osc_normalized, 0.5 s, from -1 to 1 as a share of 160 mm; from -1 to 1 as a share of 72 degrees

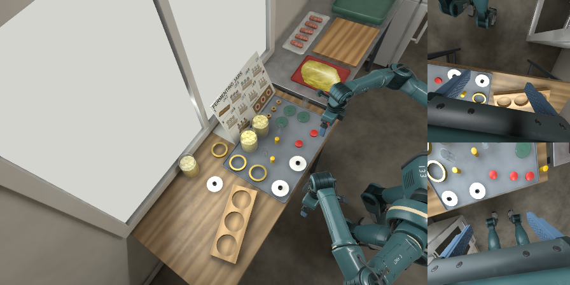R 470 -18 312, 0 0 -100, 0 -100 0, 110. L 351 308 297, 0 0 -100, 0 100 0, 110. Base. Camera 291 682 1400, 42 -28 -87, -75 -64 -16

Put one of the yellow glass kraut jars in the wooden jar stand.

[0.000, 0.000, 0.000, 0.000, 0.000, 0.000, -1.00, 0.000, 0.000, 0.000, 0.000, 0.000, 0.000, -1.00, 0.179, 0.167, -0.072]
